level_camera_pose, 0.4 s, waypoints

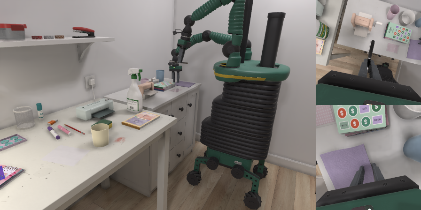R 179 471 1968, 8 100 -4, -87 9 49, 30. L 156 212 1494, -17 98 10, 52 1 85, 10. Base. Camera 1241, 1 34 94, 100 -2 0
R545618742508600496413509549030 L539553623483598510552501585010 B500500500

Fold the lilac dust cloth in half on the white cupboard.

R545620742508600496413509549020 L539553623483598510552501585000 B500499500
